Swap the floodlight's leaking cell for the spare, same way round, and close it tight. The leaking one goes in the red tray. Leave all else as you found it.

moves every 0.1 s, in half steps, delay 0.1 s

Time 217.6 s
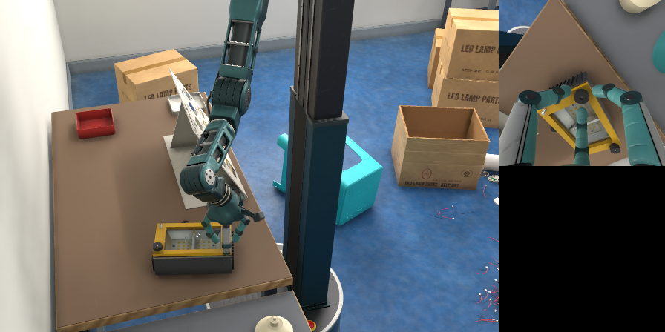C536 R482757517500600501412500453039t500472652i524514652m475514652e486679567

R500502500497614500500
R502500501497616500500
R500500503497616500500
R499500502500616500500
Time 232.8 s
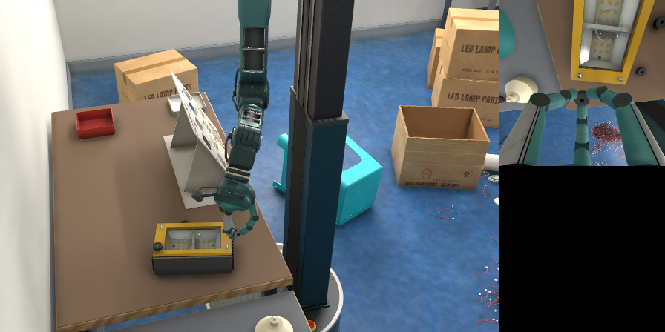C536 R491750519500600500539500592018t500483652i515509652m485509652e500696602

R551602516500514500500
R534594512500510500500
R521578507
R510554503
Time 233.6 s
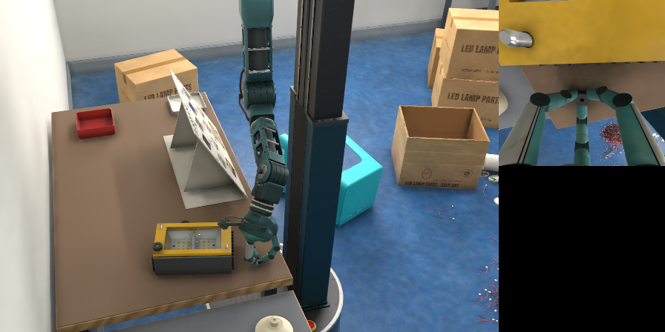C536 R503778524500600500550500587018t500483652i515509652m485509652e503696600

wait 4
R498500499
hold
hold
hold
Rt500510496i487492493m512492494
Rt500499500i499500500m501500500
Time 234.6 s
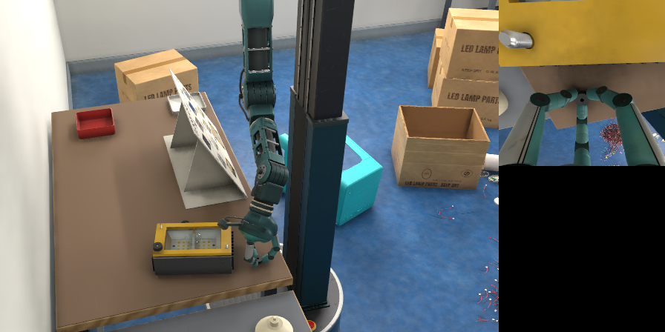C536 R503778523500600500550500587018t500483652i515509652m485509652e503696599

Ri501500500m499500500
Rt500499500i501501500m499500500
Rt500499499i501501499m499501499
Rt500498499i502501499m498501499
Rt500491500i507504500m493504500
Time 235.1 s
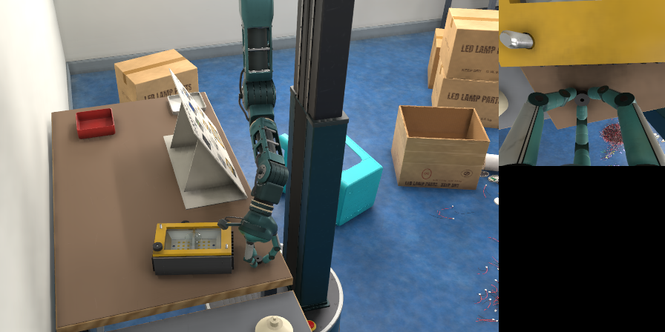C536 R503778523500600500550500587023t500481652i517510652m482510652e503696599

Rt500491500m493504500
hold
Rt500498500m498501500
R500488500500502500500
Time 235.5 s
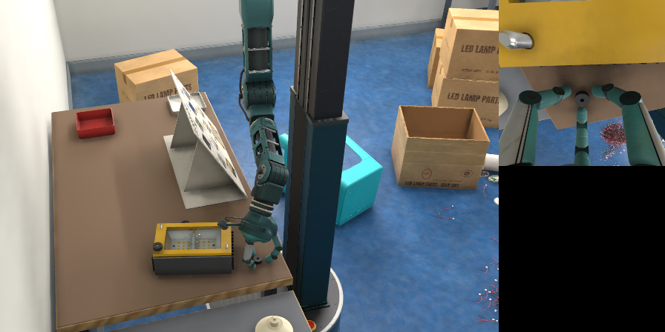C536 R503778523500600500550500587039t500472652i524514652m476514652e503696599

R498464499500504500500
R490434502500516500500
R475406508500536500500
R459394515496562499500
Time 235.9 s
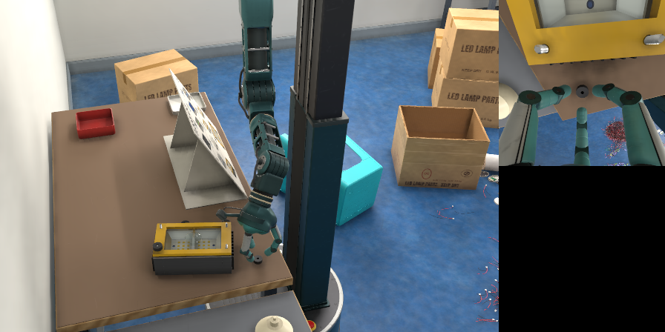C536 R502768524500600500557500582040t500472652i524514653m475514652e503696602

R444398521487586497500
R436426525480602496500
R429462527478612495500
R426488527478616492500
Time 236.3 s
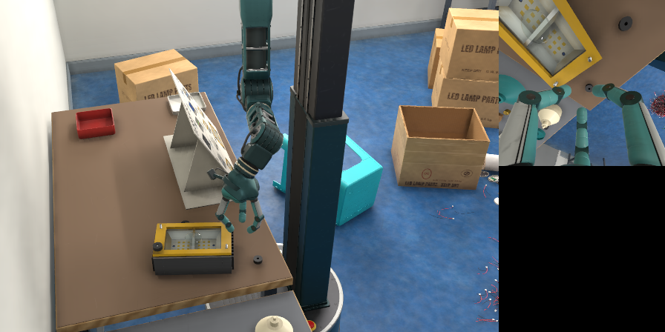C536 R490750528500599489594504533040t500472652i524514653m475514652e502697606

R427500525475614490500
R427502525473612488500
R426504527473612486500
R426504527471610481500
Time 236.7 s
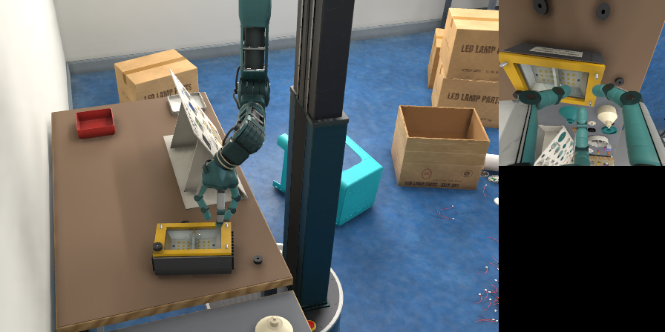C536 R475749533492596473588494454040t500472652i524514653m475514652e500697606

R429504527468608479500
R429502527465606479500
R429502527464606478500
R429502527465604474500
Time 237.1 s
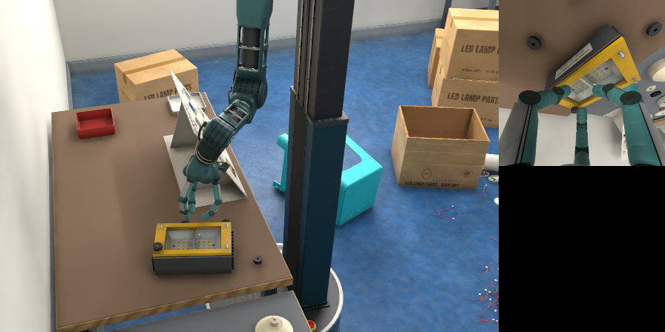C536 R459750538480589460529466410040t500472652i524514653m475514652e497697607

R430504525471602469500
R428502524474602466500
R427502523474602463500
R427502523472600464500
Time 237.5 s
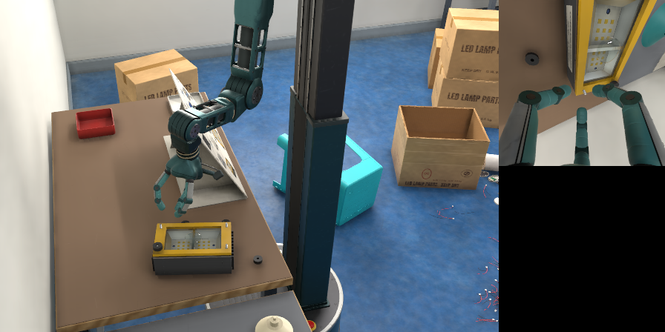C536 R444750543470587460454450427040t500472652i524514653m475514652e493697607

R428502524471600466500
R437500523481592466500
R450500516499572463500
R460498508512556460500
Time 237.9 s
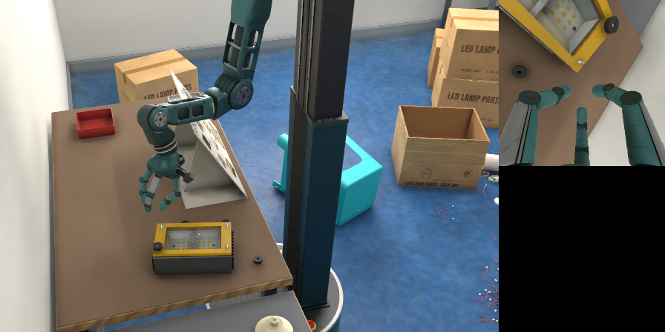C536 R430751548467589469410461484040t500472652i524514653m475514652e486696606

R461500507519552458500
R462500508522550458500
R464500506527548458500
R471500507525540464500
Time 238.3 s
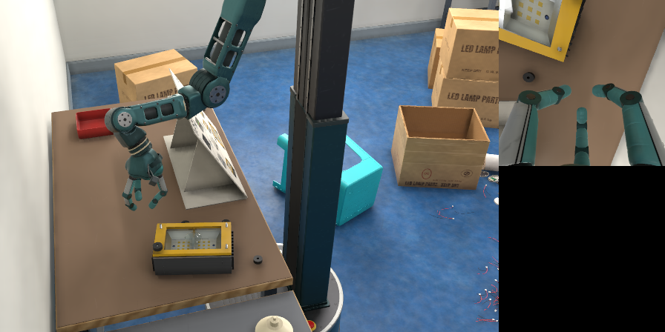C536 R423751551488599490402490516040t500472652i524514653m475514652e470689597

R485498506514522480500
hold
hold
R503500500
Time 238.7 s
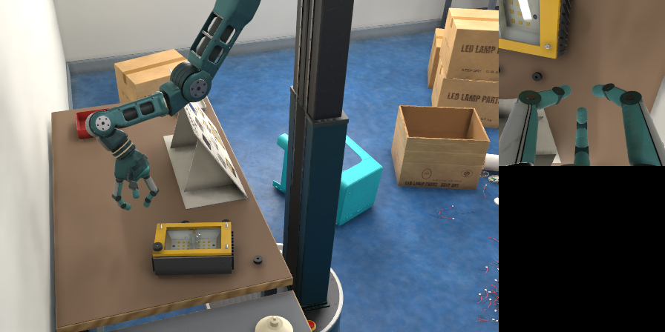C536 R420751552500600500404500530040t500472652i524514653m475514652e458682592

B501500503
B504500515
B509500532
R500500497 B514501549
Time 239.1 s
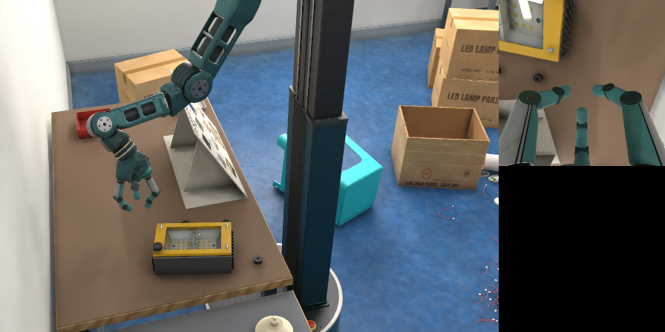C536 R422751549500600500404500527040t500472652i524514653m475514652e458682591

B518501561
B520501568
R500502497 B520501569
B518501565
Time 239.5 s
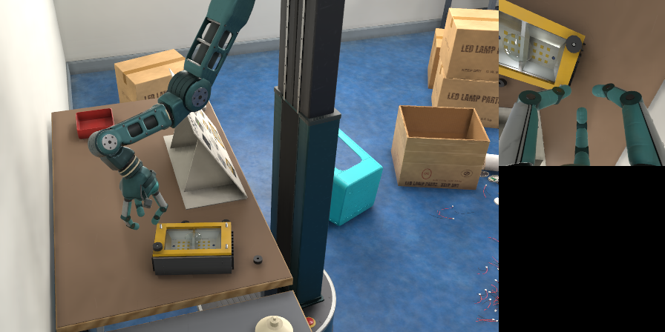C536 R429751530500600500400500509040t500472652i524514653m475514652e458682579

B516501555
B512501541
R499498503 B507500525
hold
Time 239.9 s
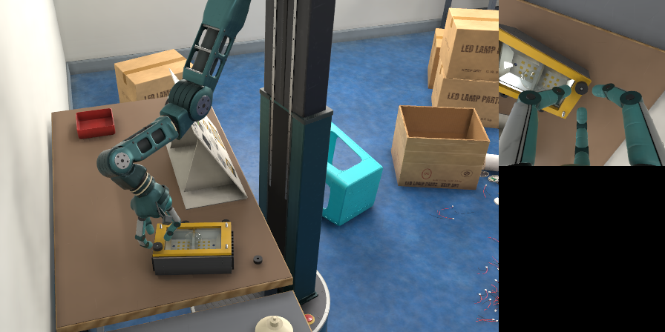C536 R438751515500600500400500494040t500472652i524514653m475514652e460682567

R498498504
hold
hold
hold
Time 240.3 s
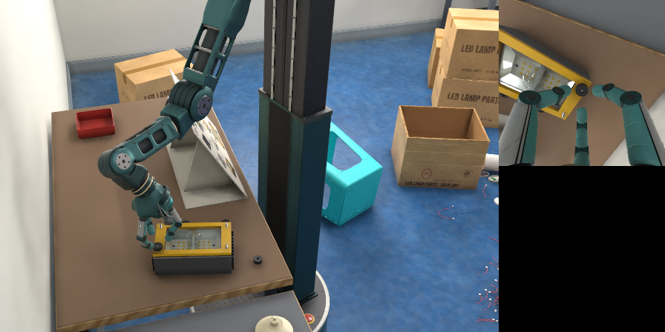C536 R439751515500600500400500494040t500472652i524514653m475514652e460682566

hold
R499516498
R499530498
R499534498
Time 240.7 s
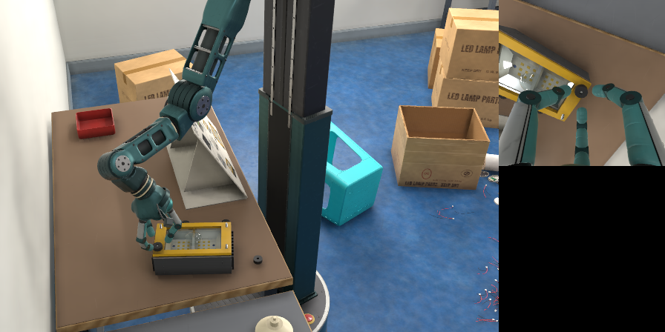C536 R438753515500600500400500494040t500472652i524514653m475514652e460681566

R500528500
R500516500
R500506500
hold
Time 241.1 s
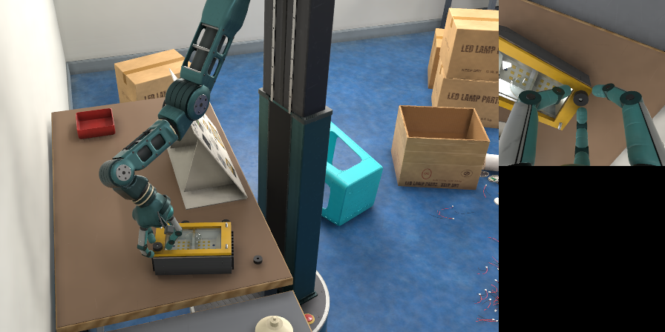C536 R438758515500600500400500494040t500472652i524514653m475514652e458680564

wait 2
Rt500503500i497499500m502499500
Rt500505500i496497500m504498500
Rt500505500i496497500m504498500
Rt500505500i495497500m504498500
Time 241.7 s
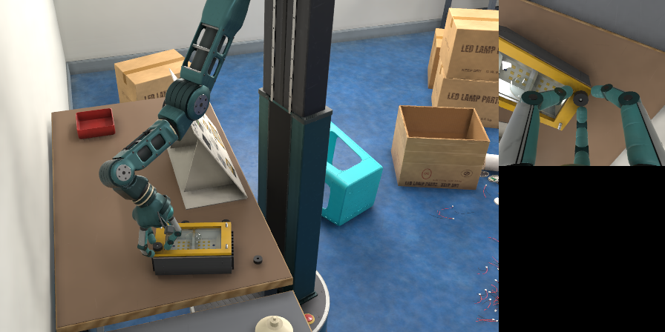C536 R438758515500600500400500494033t500475652i521512653m478513652e458680564

Rt500505500i495497500m504498500
Rt500505500i495497500m504498500
Rt500500499i499500500m504497500
Rt500499499m504497500
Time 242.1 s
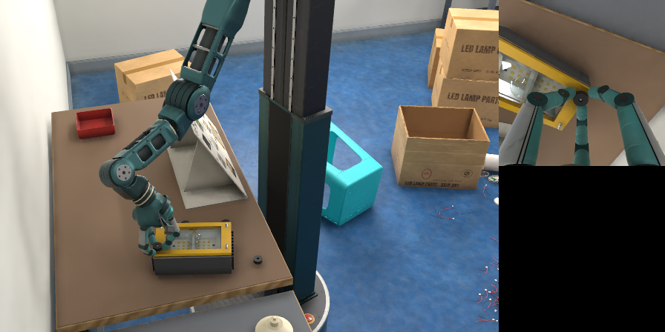C536 R438758515500600500400500494025t500479653i518510653m482510653e458680564

R500502500500496500500t500507498i492495496m506496497
R500500500500480500500t500518493i478487487m520489488
R500500500500460500500t500524488i470483480m527484481
R499498498500430500500i474485483
